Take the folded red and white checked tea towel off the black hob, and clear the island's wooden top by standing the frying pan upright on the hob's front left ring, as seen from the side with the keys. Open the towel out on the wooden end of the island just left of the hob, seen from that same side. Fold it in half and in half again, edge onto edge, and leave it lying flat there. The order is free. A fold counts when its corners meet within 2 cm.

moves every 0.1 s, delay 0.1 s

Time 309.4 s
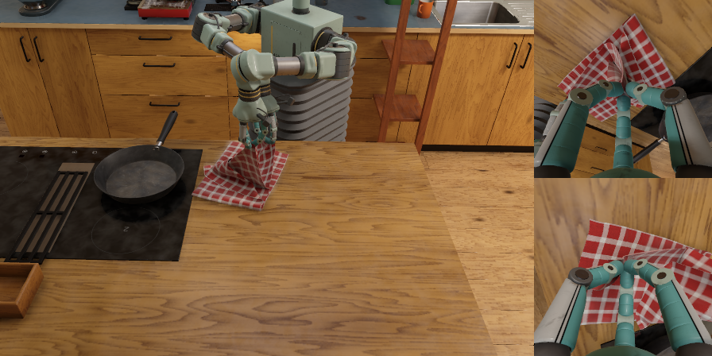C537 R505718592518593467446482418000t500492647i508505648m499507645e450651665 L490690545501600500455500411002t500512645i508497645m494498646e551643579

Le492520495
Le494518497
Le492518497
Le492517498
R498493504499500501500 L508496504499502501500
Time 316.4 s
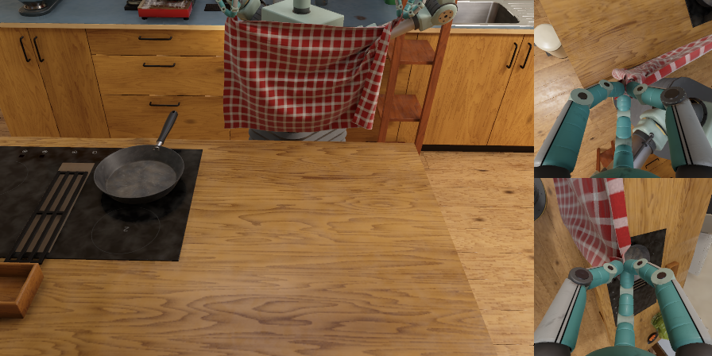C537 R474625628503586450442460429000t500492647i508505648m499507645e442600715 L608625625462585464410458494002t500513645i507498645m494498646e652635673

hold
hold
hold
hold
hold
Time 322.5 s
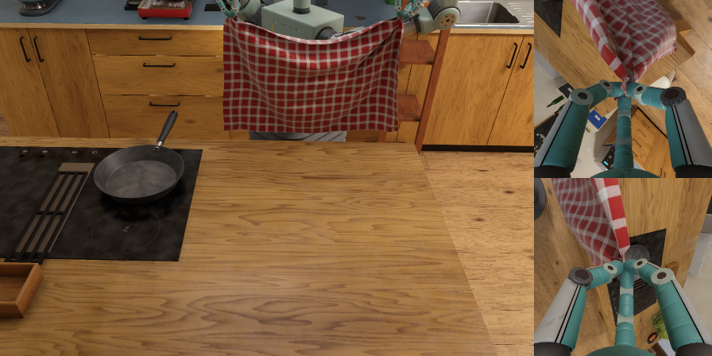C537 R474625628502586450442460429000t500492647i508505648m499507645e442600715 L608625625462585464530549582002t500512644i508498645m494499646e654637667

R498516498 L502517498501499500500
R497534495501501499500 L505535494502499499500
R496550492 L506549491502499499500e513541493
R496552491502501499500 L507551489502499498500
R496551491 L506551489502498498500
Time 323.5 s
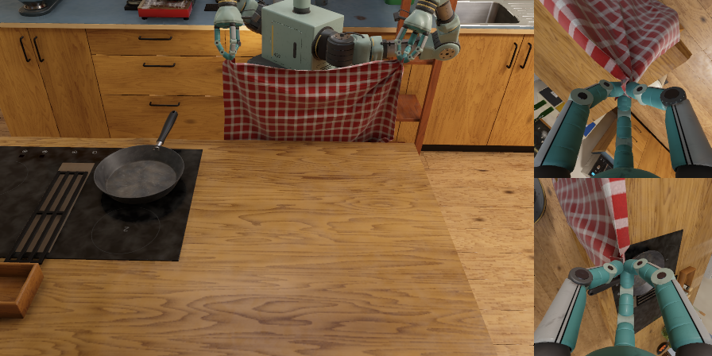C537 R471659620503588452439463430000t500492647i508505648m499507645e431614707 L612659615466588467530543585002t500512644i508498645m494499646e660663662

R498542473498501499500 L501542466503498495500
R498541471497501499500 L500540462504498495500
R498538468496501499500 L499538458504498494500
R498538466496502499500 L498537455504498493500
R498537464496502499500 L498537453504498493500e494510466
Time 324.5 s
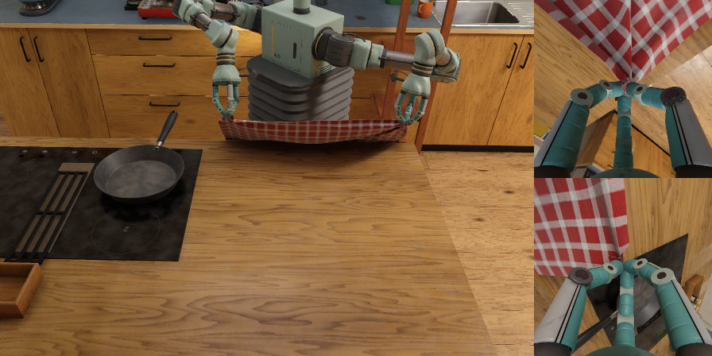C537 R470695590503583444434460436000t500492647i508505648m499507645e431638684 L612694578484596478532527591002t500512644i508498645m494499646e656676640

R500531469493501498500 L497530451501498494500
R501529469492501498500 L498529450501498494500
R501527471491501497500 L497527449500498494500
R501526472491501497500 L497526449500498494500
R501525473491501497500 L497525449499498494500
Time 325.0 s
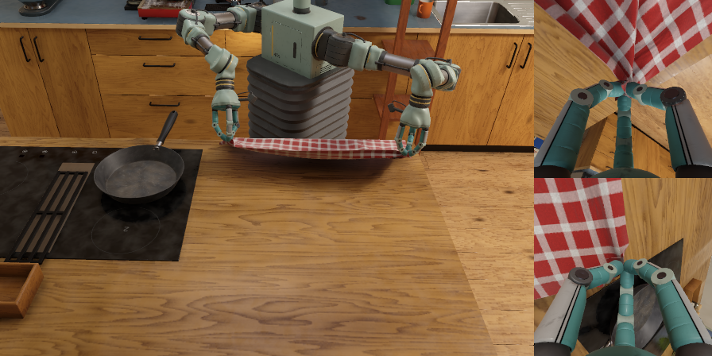C537 R470708576505577436432456442000t500492647i508505648m499507645e434652676 L611708555493598480531521593002t500512644i508498645m494499646e651676625

R501525473491501497500 L497524449499497494500
R501524473491501497500 L497524450499497495500
R501523474491501497500 L497522450500498495500
R501521474491501497500 L497521452500498496500
R501519475491501497500 L497519454499499496500
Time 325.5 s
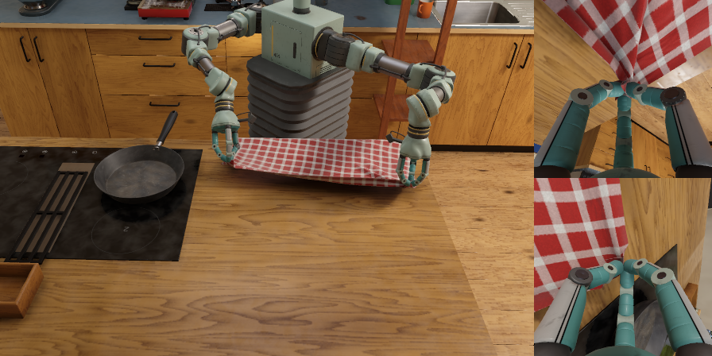C537 R471719563508568427429452448000t500492647i508505648m499507645e437666671 L610720532501598480530518594002t500512644i508498645m494499646e641673609

R501517475492501498500 L497517457499499497500
R502514476492501498500 L497514459499499497500
R502512477493501498500 L497512462
R502511477493501498500 L497510464
R501509477493501498500 L498509465
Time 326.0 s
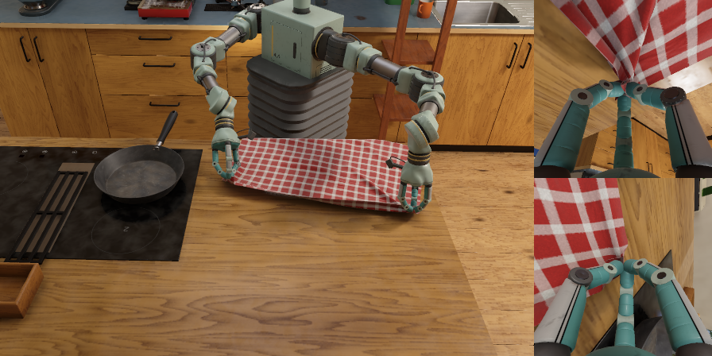C537 R471727551509559420426450455000t500492647i508505648m499507645e445679666 L608727513505598481529517594002t500512644i508498645m494499646e627670594

R501508479493501498500 L498507467
R501504486 L499505478
L499501490
hold
hold
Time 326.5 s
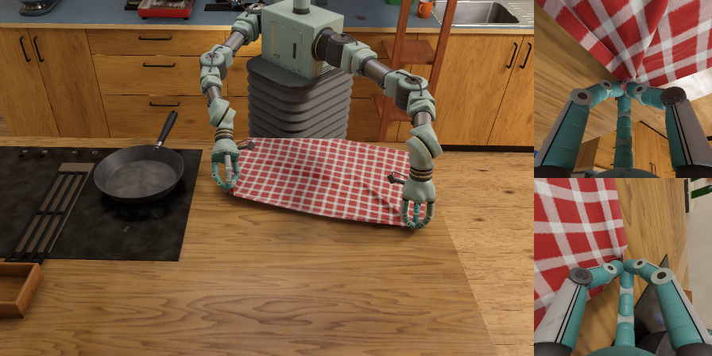C537 R471730543510553416425448459000t500492647i508504648m499507645e454685662 L608731502505598480529517594002t500512644i508498645m494498646e613670585

L500497503499500500500
hold
R500499503
hold
hold
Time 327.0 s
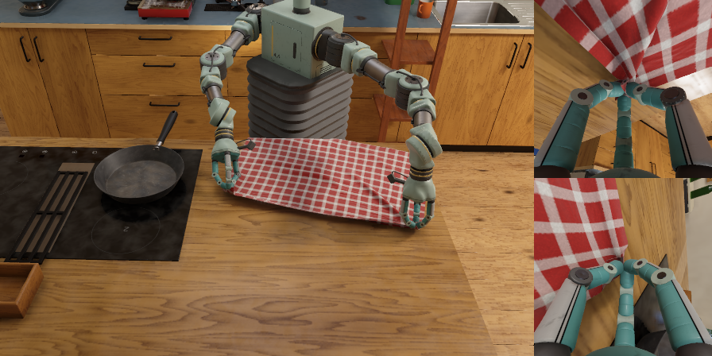C537 R471730543510553416425448459000t500492647i508504648m499507645e454685662 L608731502505598480529518594002t500512644i508498645m494498646e613670585

R501498504
R501498505 L500497502
hold
hold
hold
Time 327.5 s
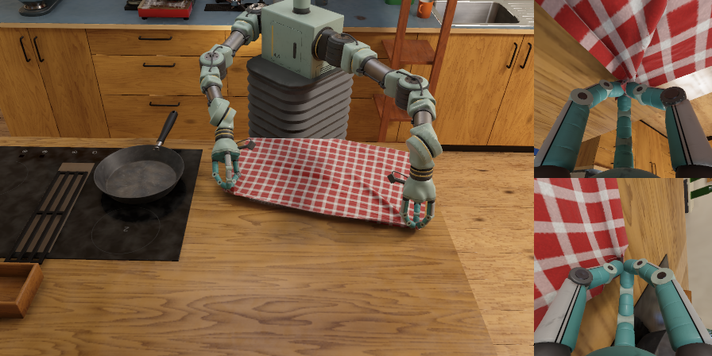C537 R471730544510553416425448459000t500492647i508504648m499507645e453685662 L608730502505598480529518594002t500512644i508498645m494498646e613670585

L500498502
hold
Rm533476463
Rt500525482i468481470m525481474
Rt500504494i490494489m504494492
Rt500484499i511507498m483506500
Rt500480500i517510499m477509502
Rt500480502i518512501m477509504
Rt500491501i510506501m488504502
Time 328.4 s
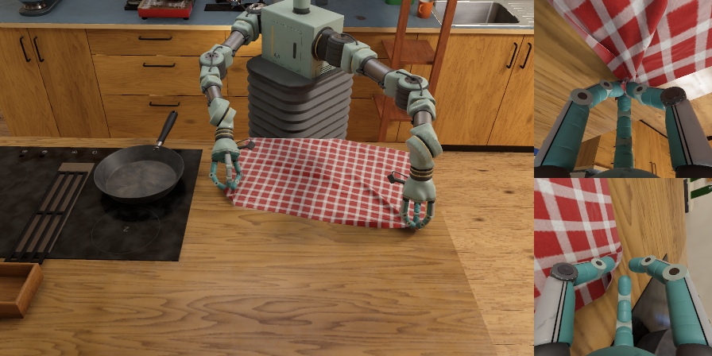C537 R471730544510553416425448459028t500476646i518510645m483512645e453685662 L608730502505598480529518594002t500512644i508498645m494498646e613670585

Rt500499501i503502501
R501497504
R501490507 L500499503
R501480512 L500500504
R504474519501502499500 L500500505
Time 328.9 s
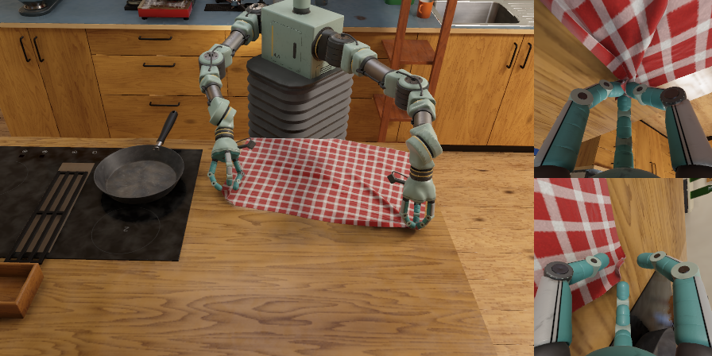C537 R471728544510553416425448459040t500472647i525514647m476514646e452685662 L608731502505598480529518594002t500512644i508498645m494498646e613670585

R507474526503504498500 L500500505
R512478532505507498500
R513481535506509497500 L500500504
R517485539508511497500
R519489543509512496500
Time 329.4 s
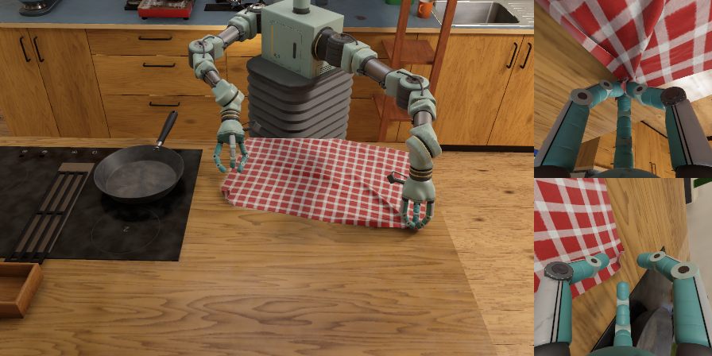C537 R475719556504557418420453463040t500472647i525514647m476514646e443676667 L608731503505598480529518594002t500512644i508498645m494498646e614670585

R523492546510512496500
R523496547509512496500
R524497546508511496500
R525499545507509497500
R526500542505506498500
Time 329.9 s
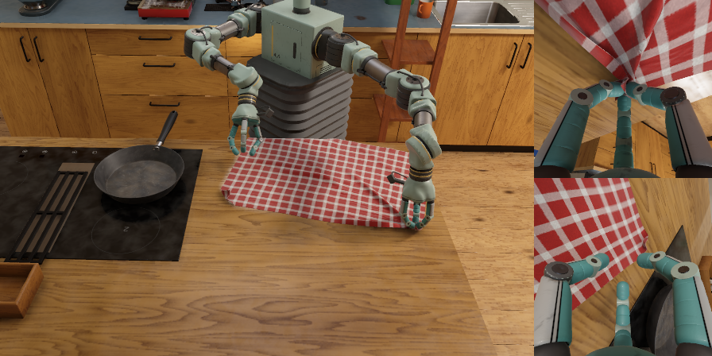C537 R484717575494568427412462472040t500472647i524514647m475514646e440666669 L608732503505598480529518594002t500512644i508498645m494498646e614670585

R526502539
R519501528
hold
hold
hold
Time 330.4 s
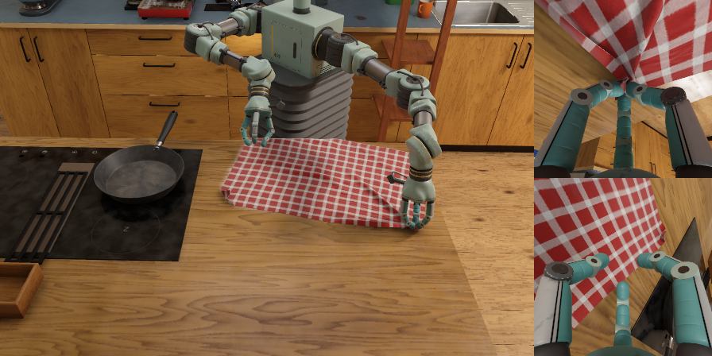C537 R492718587492570429410464474040t500472647i525514647m476514646e441662669 L608732503505598480529518594002t500512644i508498645m494498646e614670585

R500499501
hold
hold
R501499500
hold
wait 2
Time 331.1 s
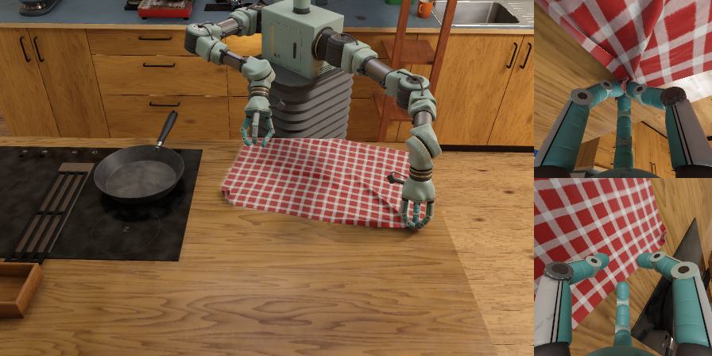C537 R493718587492570429410464474040t500472647i525514647m476514646e441662668 L608732503505598480529518594002t500512644i508498645m494498646e614670585

hold
R500505502t500494500i505503500m495503500
R500511502t500485500i513507500m487508500
R500517502i512507500
R500518502m492505500
R499518502
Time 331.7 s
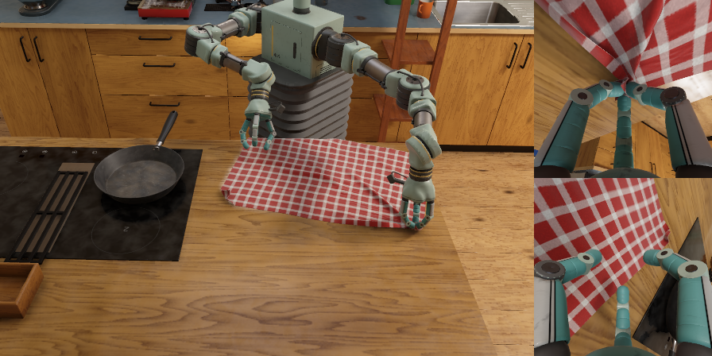C537 R493721587492570429410464474063t500460647i534519647m466520647e441664668 L608732503505598480529518594002t500512644i508498645m494498646e614670585

R500517501
R500516501
R500514501
R500512502
R500509502
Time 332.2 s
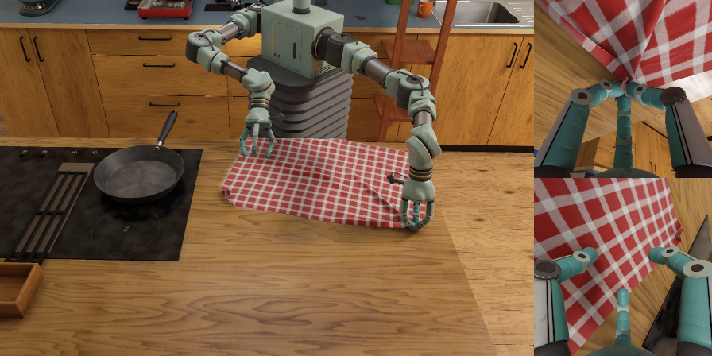C537 R492729587492570429410464474070t500457647i537521647m463521646e441670668 L608732503505598480529518594002t500512644i508498645m494498646e614670585

R500506502
hold
Rt500499500
Rt500498500
hold
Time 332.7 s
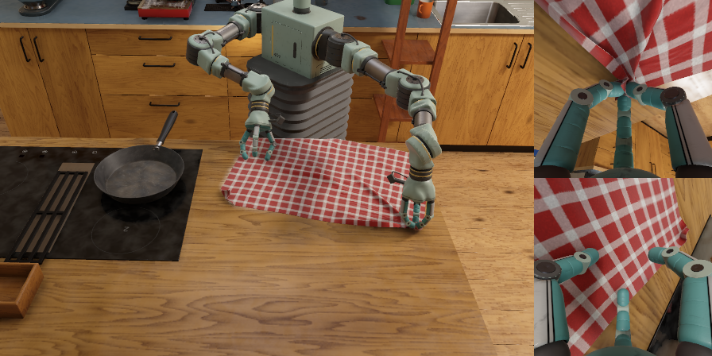C537 R493732587493570429410464474069t500459646i537521647m463522646e441672668 L608732503505598480529518594002t500512644i508498645m494498646e614670585

Rt500497500
R499501501
R495501496501499501500
R490501488501497501500t500497501m499500500
R484500482500496501500
R482500479500495501500
R481501478500495501500t500498501
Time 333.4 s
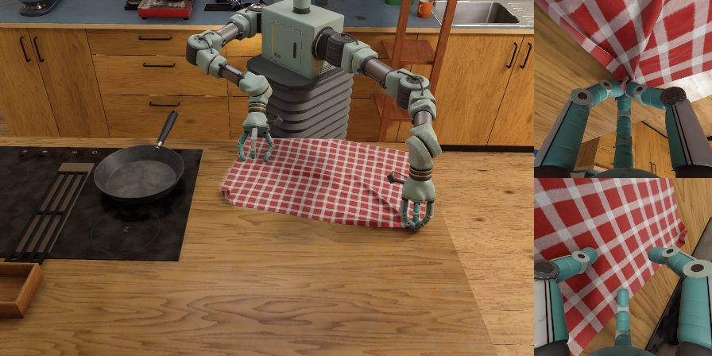C537 R491731583495571429411465471070t500457646i537521647m463521646e441672668 L608731503505598480529518594002t500512644i508498645m494498646e614670585

R482501477500495501500
R483500477500495501500
R483500477500495501500
R484500477500494501500
R484500477499494501500t500500501
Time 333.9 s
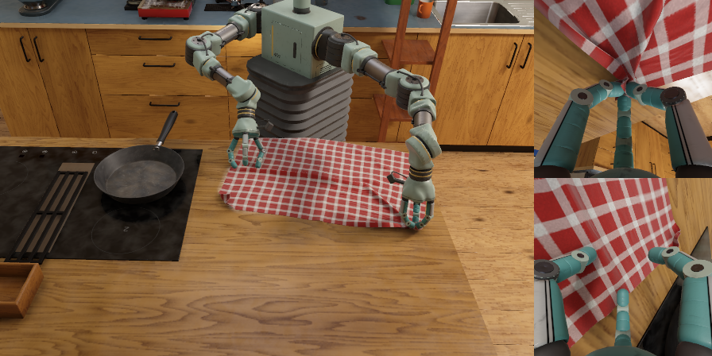C537 R484731573500571429414465464071t500455647i537521647m463521646e440674669 L608732503505598480529518594002t500512644i508498645m494498646e614670585

R485500477499495501500t500501500
R485500477499495501500
R486500476500495501500
R486500476500495501500
R486500476500495501500
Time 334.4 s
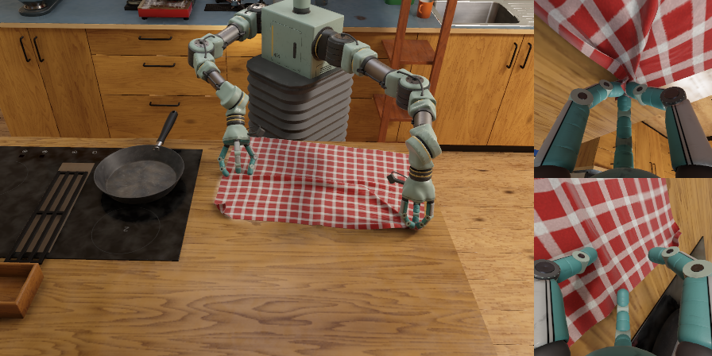C537 R478731563506571430417464457070t500457647i537521647m463521646e443676667 L608732503505598480529518594002t500512644i508498645m494498646e614670585

R487500477499495500500
R490499483499496500500
hold
Rt500501500
hold
